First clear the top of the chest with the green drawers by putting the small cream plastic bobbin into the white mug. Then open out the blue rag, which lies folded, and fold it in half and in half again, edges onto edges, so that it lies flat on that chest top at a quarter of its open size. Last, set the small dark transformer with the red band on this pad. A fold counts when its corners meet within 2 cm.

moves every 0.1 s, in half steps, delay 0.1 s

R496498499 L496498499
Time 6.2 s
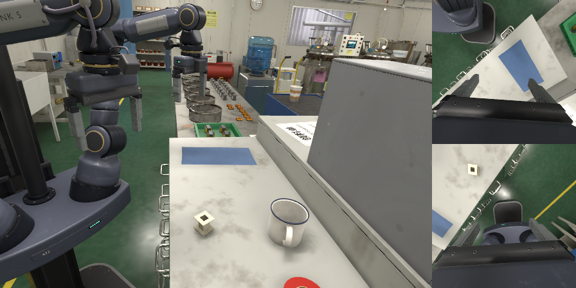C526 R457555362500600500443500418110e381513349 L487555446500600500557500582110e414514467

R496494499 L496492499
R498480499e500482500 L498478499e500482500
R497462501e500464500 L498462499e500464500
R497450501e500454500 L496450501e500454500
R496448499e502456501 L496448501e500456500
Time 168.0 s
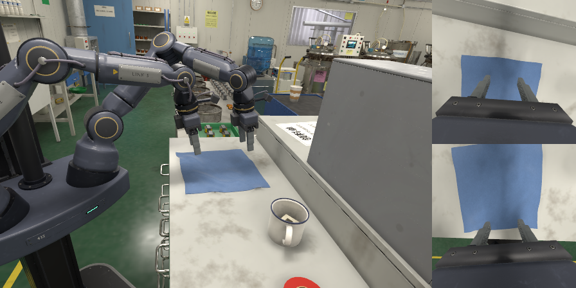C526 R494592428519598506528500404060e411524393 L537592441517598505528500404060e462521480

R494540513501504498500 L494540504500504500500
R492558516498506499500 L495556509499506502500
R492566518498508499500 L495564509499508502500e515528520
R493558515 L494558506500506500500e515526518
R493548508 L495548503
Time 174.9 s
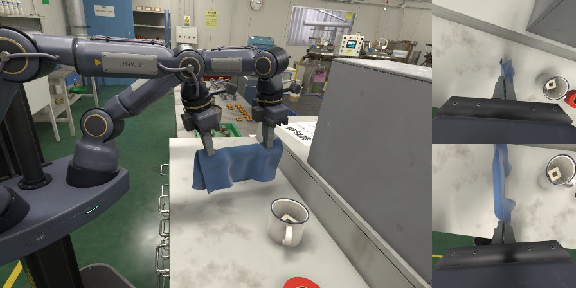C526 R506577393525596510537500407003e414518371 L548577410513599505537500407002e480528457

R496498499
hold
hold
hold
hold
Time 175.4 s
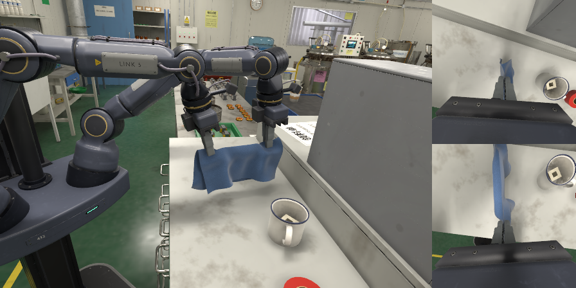C526 R506577393525596510537500407003e414518371 L548577410513599505537500407002e480528457

hold
hold
hold
hold
hold
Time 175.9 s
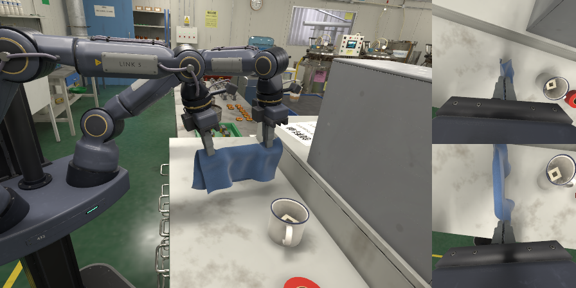C526 R506577393525596510537500407003e414518371 L548577410513599505537500407002e480528457

hold
hold
hold
hold
hold
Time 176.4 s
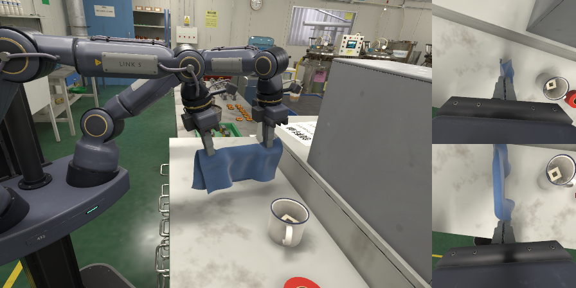C526 R506577393525596510537500407003e414518371 L548577410513599505537500407002e480528457

hold
hold
Le508512502
Le515522507
Le518528508
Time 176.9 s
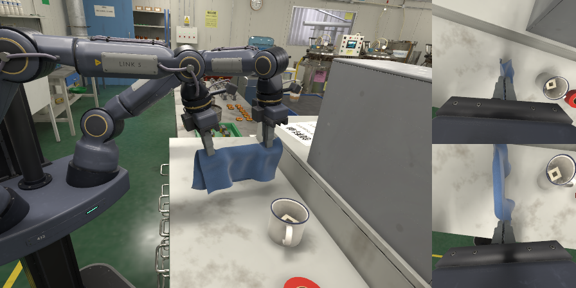C526 R506577393525596510537500407003e414518371 L548577410513599505537500407002e482530458

Le518528508
Le519530506
R494504506496500499500 L494504504496498499500e513528519
R487518521489500494500 L489518520489498496500e493516553
R481530538482500492500e479494552 L482530536480500491500e473506582
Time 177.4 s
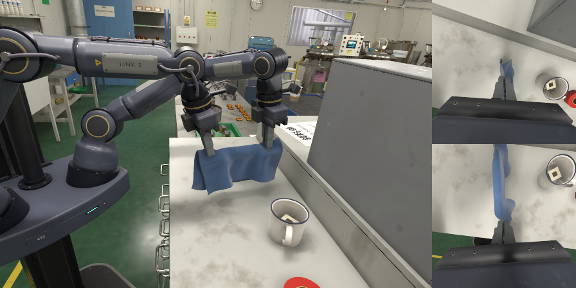C526 R505578394526596507537497407003e413518374 L547579412514599502538497407002e484536464

R478536548477500488500e474498567 L478536548476500490500
R477536549475500487500 L476534549474500489500
R476534549474500489500 L476532549472500489500
R475530551474500489500 L476530549472500489500
R477528549476500490500 L477530549475500492500
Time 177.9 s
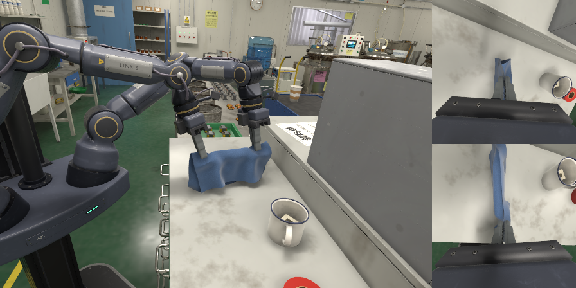C526 R500588407536592486536473411003e406518391 L542588424523595480536472411002e470537489

R476532549476500490500 L477532549475500492500e448532576
R478532548478500491500 L478530548478500491500e449540572
R478532548479500493500 L478532548480500491500
R479532546481500494500 L479532546482500492500
R480532542484500492500 L480532542484500492500
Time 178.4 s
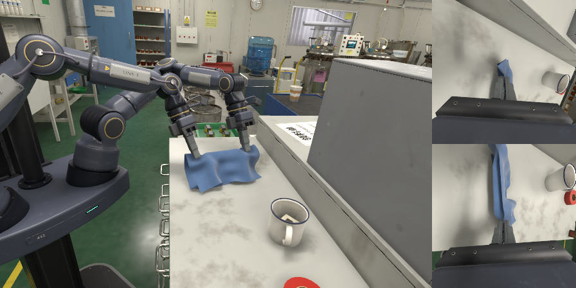C526 R495596420542585468533453418003e400526408 L536597437530587462533453418002e456547507

R478532541485500493500 L481530540485500493500
R479532539487500496500 L481530540485500495500
R481530540487500496500 L481530540487500496500
R483528539489500494500 L483528539489500496500
R482526536491500495500 L484524535490500497500
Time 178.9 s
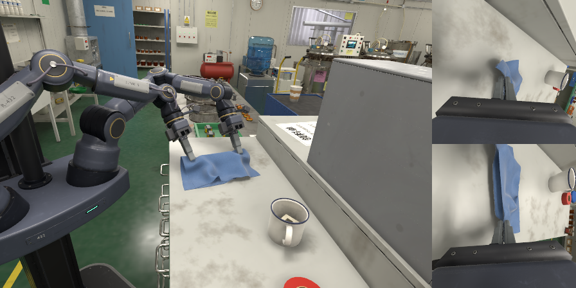C526 R491605431547578458530442425003e397536419 L532605448535581452531442425002e445558516

R482522534490500497500 L484522535490500497500e467550523
R483520532490500497500e506530515 L485520533491500495500e466558520
R483518532492500498500e511524506 L485518533493500496500e467550519
R486512531e509522505 L485514533
R486510531498500499500e506524508 L486508531498500499500
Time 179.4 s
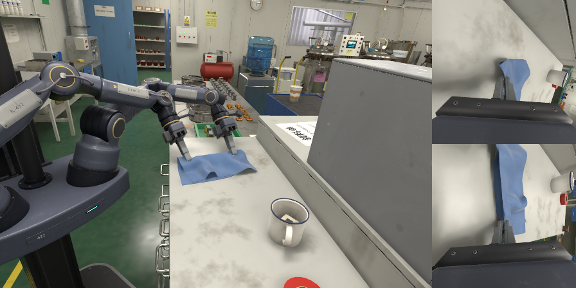C526 R487610440548574453528436429003e398543423 L528610457537576447529436429002e436569521

R486504531 L488504523
R485502527 L492502512
R491500514
hold
hold
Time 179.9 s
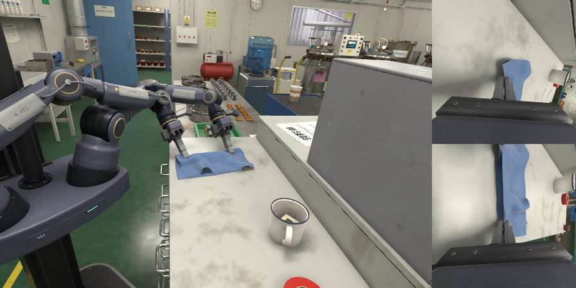C526 R485611445549573453528435429003e398547424 L527611460537576446529436429002e433570522

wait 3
R499500497 L500498500
hold
L501498498
hold
R497498497
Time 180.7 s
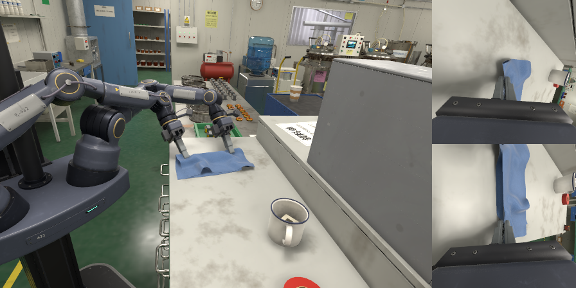C526 R485611445549573453528436429003e398547424 L527611460537576446529436429002e434570522

R497498497500500500523 L498498499500500500524
hold
hold
hold
hold
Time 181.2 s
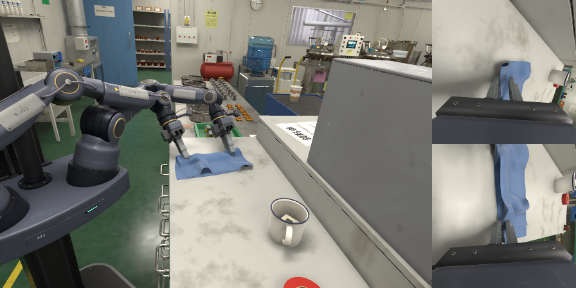C526 R485611445549573453528435429022e398546424 L527611460537576446529436429026e434570522

hold
hold
hold
R493488515515498505519 L492488512515500505519
R489474528530498512500 L487476525530500512500
R489456520539500515500 L489460520539500515500
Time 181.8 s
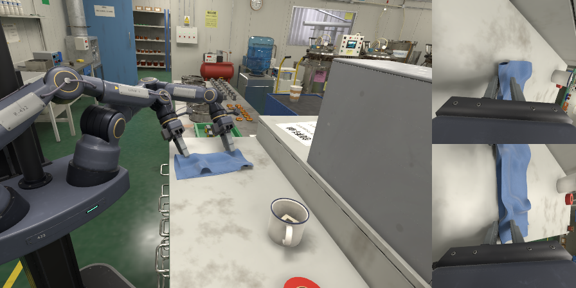C526 R484609448546580461531444423026e398542422 L526609463534582454531444423026e434563521

R495452503543500516500 L497452503541500516500
R503450478542500518500 L509450478543500516500
R511456455538500519500 L521456461539500515500
R514470437530502518500 L533472445532500512500e588450432
R514482427525502519500 L539482439528500511500e593472429
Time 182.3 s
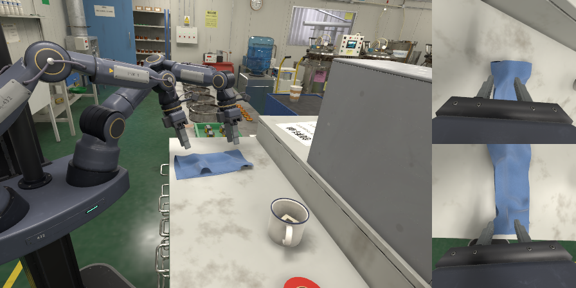C526 R485598441532594491537479410045e403525403 L530598457521597485537478410045e451541506

R512490424521500520500 L542488436524500510500e591486429
R512492426519500519500 L540488437523500507500e585492427
R508492437516502516500 L532490447519500506500e569498436
R505494453511502510500 L521492461515500505500e550502449
R500496475506500506500 L509494480e528504471
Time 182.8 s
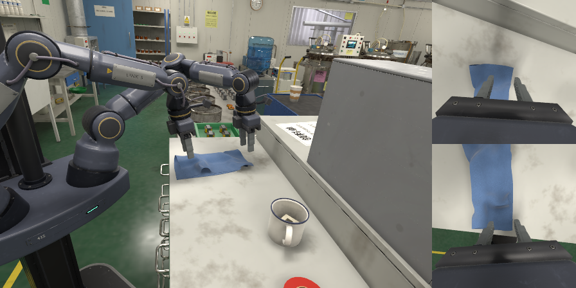C526 R489596424517598506538499407045e410520386 L540596443513599504538499408045e470539489

hold
L497498501
hold
R498500499500500500460 L495502496500500500460
R502514501499500504460 L477516493498500506460
